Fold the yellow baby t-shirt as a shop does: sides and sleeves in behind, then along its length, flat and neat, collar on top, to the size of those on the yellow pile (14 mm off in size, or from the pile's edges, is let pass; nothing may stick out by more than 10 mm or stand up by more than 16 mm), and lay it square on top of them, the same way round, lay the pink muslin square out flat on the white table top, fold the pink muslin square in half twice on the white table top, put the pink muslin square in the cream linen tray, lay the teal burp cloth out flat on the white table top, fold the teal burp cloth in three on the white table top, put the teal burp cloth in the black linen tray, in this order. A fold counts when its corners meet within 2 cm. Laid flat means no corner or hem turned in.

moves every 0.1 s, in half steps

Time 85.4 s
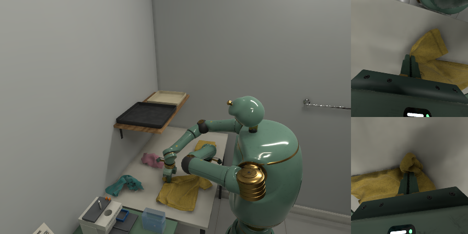C526 R481753528493600503531499595003e540672566 L535747534486598511468506406002e513670466

R502494501 L500496500
R502488504501500503500 L500492500
R503482507501500506500 L501488498
R503478507501500506500 L501488498
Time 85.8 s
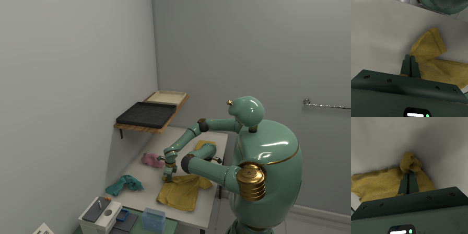C526 R482750529491600504531499595003e541671568 L535745534486598511468506406002e512669466

R501474506501500506500 L501486498
R501474506503500507500 L499484497
R502472508503500507500 L499484497497500501500
R502470508503498507500 L501484498
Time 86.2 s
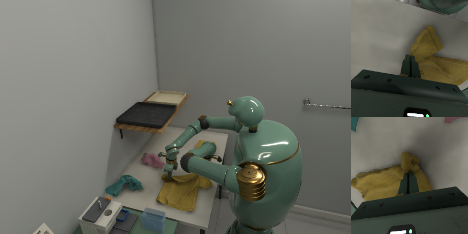C526 R482745531487599505531499595003e542668571 L535742533486599510468505406002e512667466

R502472508500500507500 L503482499
R502472508502500508500 L499482497
R502474508503500507500 L499482497
R503474509503500507500 L501482498
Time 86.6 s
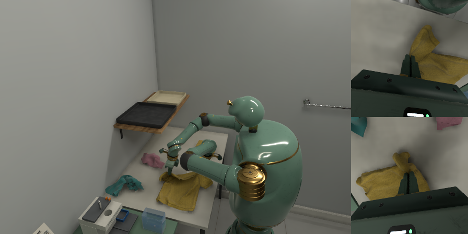C526 R482739532481598507531499595003e544664575 L535739533486599510468505406002e511665466

R503474509500500507500 L500480496
R502474511498500506500 L500478496497500501500
R500474512497498508500 L500478493
R500474512499498509500 L498476492
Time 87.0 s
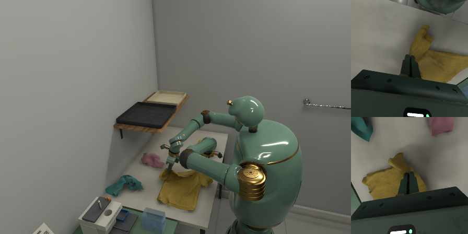C526 R482733535475597506530502595003e547661579 L535734532486599509467504406002e510662466

R501474513499500509500 L498474489
R500472514499500509500 L498474489497498501500
R502472516499500509500 L498474489
R502474516499500509500 L498474489
